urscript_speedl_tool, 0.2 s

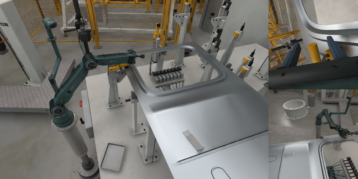R -36 712 1110, -3 63 77, 19 76 -62, 65. Camera 1237, -1 69 72, 100 1 0

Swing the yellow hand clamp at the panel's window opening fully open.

speedl(in_tool([-0.001, 0.002, 0.001, 0.00, 0.00, 0.00]), a=5)
rq_move(111)
